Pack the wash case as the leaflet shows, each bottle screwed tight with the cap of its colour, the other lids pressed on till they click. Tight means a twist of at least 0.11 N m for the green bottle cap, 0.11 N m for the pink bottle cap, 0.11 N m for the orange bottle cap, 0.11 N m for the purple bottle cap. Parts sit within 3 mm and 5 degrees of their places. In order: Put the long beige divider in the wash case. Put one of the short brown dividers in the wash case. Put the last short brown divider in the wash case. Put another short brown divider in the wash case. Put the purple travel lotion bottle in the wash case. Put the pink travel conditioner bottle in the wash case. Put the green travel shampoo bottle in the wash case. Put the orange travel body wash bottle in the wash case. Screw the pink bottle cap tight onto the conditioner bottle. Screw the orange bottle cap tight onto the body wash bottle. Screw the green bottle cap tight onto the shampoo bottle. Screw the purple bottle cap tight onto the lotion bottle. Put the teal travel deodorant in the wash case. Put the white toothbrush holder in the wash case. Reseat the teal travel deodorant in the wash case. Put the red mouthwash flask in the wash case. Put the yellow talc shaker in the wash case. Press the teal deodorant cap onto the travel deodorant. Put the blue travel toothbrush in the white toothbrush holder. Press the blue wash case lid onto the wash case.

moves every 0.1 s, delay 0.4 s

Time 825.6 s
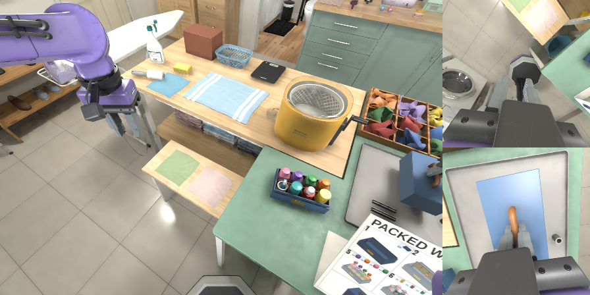C552 R688653337512597521588500452011e623568275 L447590329500600500600500500031e402518261 E500552

R495492500500497500500
R491486499500496500500
R487481499500495500500
R484478499500494500500
R482477499500493500500
R481478499500492500500
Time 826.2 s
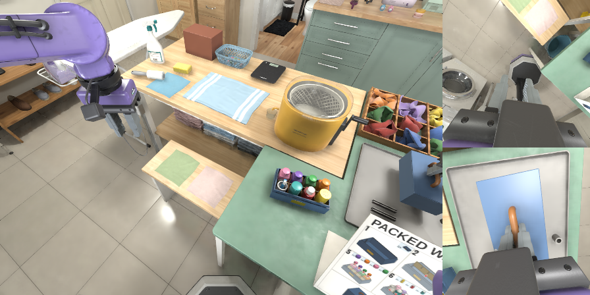C552 R687652337512597521588499453011e623566275 L447590329500600500600500500031e401518261 E500552

R480480499500491500500
R478484499500490501500e500479487
R476488499500488501500e500482487
R474491500500487500500e500485488
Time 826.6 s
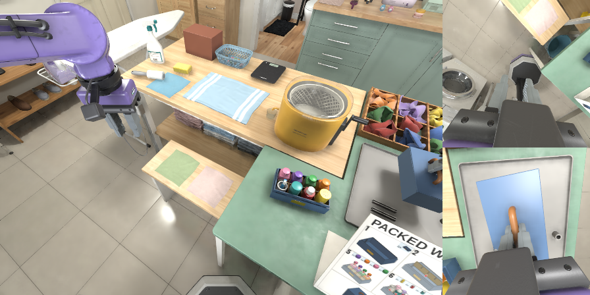C552 R683646337510597522591499459011e623557272 L447590329500600500600500500031e402518261 E500552

R473494500500486500500e499486490
R473495500500486500500e499487491
R473495499499486500500
R473495499500486500500
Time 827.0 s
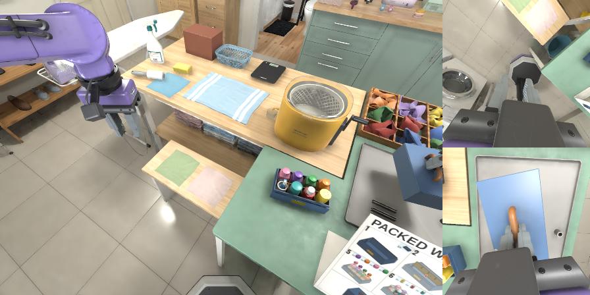C552 R676640337508597523595500470011e623549267 L447590329500600500600500500031e402518261 E500552

R474495499500486500500
R474495499500486501500
R474495499500486501500
R473496500500486501500
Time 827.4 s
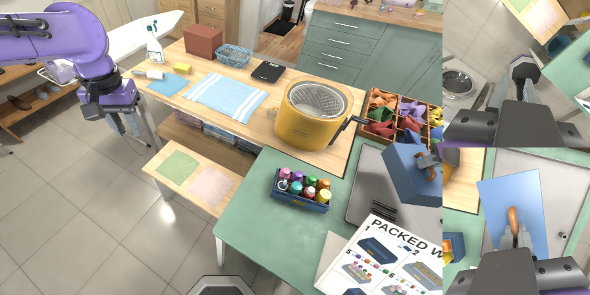C552 R666638337504597524599499487011e622544264 L447590329500600500600500500031e402517261 E500552

R473497500500486500500
R474496500500485500500
R475496500500485500500
R475495500500486500500
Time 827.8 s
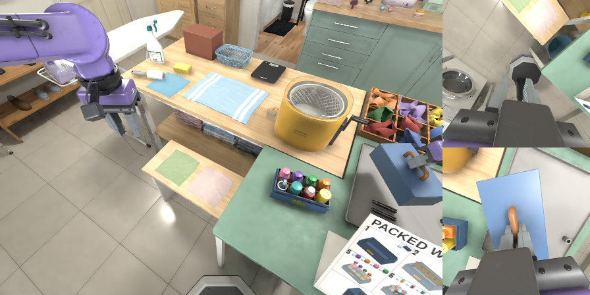C552 R658637337500597524600500503011e622540261 L447590329500600500600500500031e402518261 E500552

R475496499500486500500
R474496499500486500500
R474496499500486500500
R474496499500486500500
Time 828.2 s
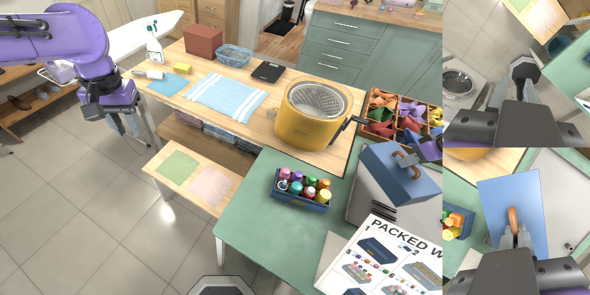C552 R649636337495597524598500521011e621538259 L447590329500600500600500500031e402518261 E500552

R474496499499486500500
R474497499499486500500
R474496499500486500500
R473496499500486501500e502499495
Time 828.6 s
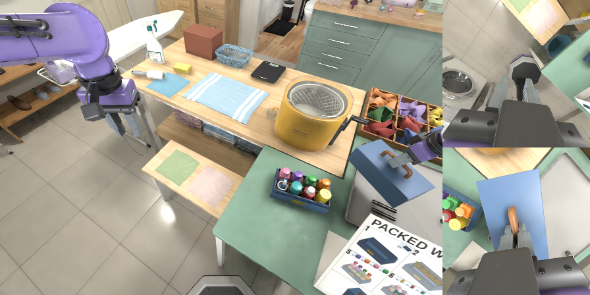C552 R640635337492597523593499537011e621536258 L447590329500600500600500500031e402518261 E500552

R473496498500486501500
R473496498500486501500
R474496499500486500500
R474496500500486500500
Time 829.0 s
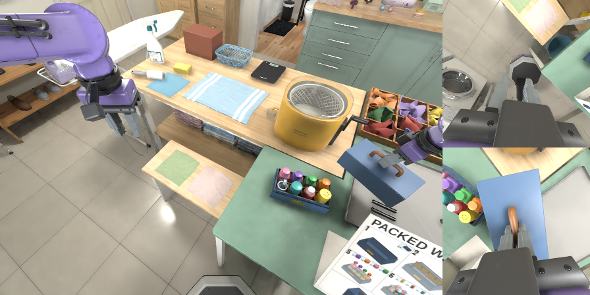C552 R631634337488597520585499552011e620535257 L447590329500600500600500500031e402518261 E500552

R473496500500486500500
R472498499500487500500
R471498499500489500500
R470500499500490500500
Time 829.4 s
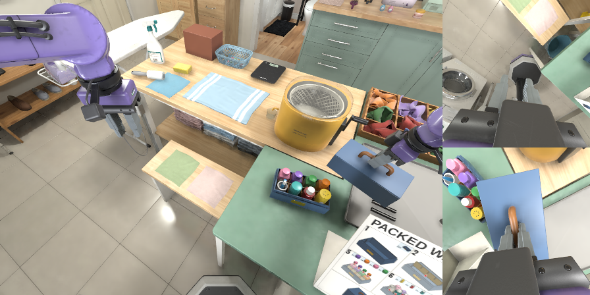C552 R622633336484597518575500566011e620534256 L447590329500600500600500500031e401518261 E500552

R469501499500491500500
R469502499500491500500
R469502499500492501500
R469501499500492501500
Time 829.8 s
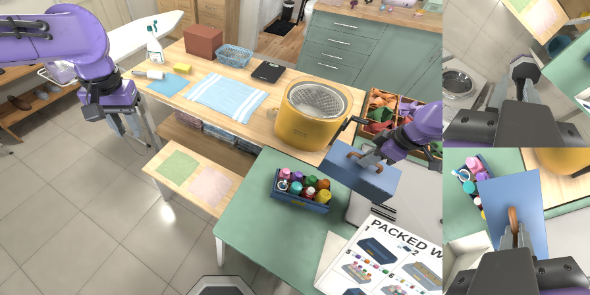C552 R613632336482597515564500577011e619533257 L447590329500600500600500500031e402518261 E500552

R469501499500491500500e496499507
R469501499501491500500
R468501498500491500500
R469501498500492500500
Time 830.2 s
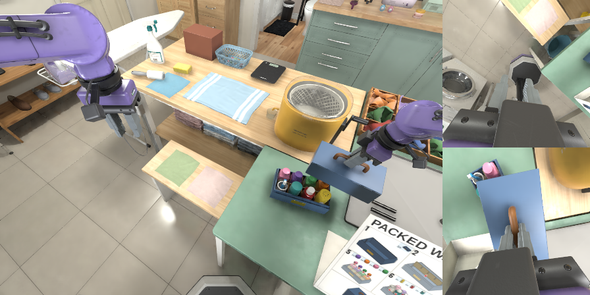C552 R602633336481597513556500583011e617532260 L447590329500600500600500500031e402518261 E500552

R469501498500492500500
R472501499500492500500
R474501499500493501500
R479500499500494501500
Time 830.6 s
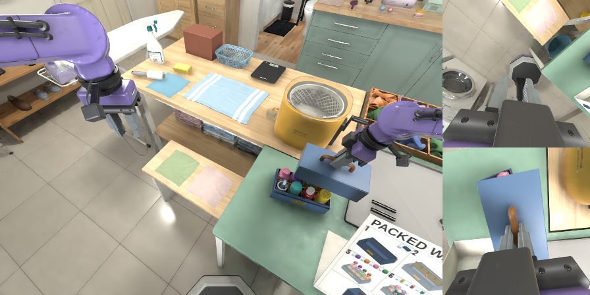C552 R591634336479597511547499589011e615531263 L447590329500600500600500500031e402518261 E500552

R484500498500495500500
R490499499
hold
hold
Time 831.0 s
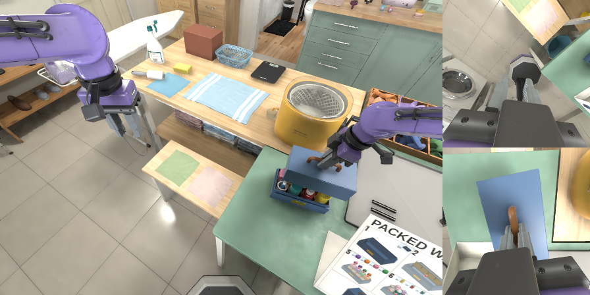C552 R581634336478597509538500593011e612530266 L447590329500600500600500500031e402518261 E500552

hold
hold
hold
hold
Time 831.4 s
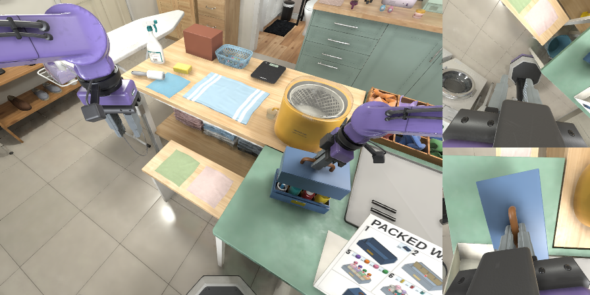C552 R577634335478597508534500594011e611530268 L447590329500600500600500500031e402518261 E500552

R501499499
hold
hold
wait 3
R500500500
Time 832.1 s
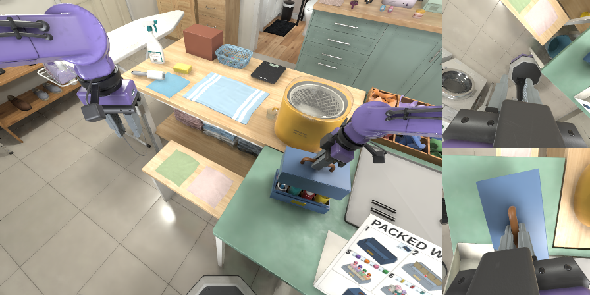C552 R577634335478597508534500594011e611530268 L447590329500600500600500500031e402518261 E500552

R500502500
R500503500
R500504500
R499504500
R499504500
R499504500
R500504500
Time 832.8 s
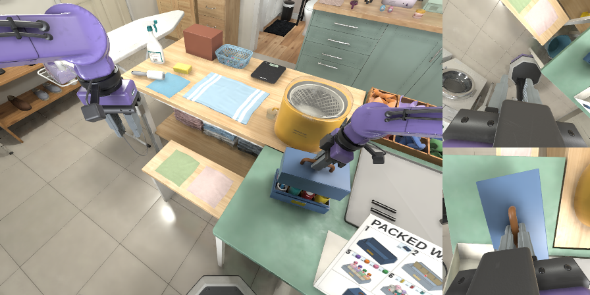C552 R577635335478597508534500594011e611530268 L447590329500600500600500500031e402518261 E500552

R500504500
R500505500
R499505500
R499505500
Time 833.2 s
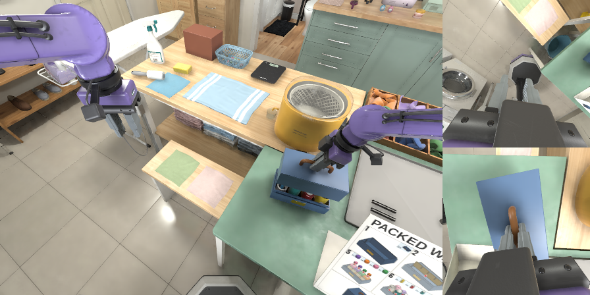C552 R577637335478597508534500594011e611531269 L447590329500600500600500500031e402518261 E500552

R500504500
R500504500
R501505500
R500505500
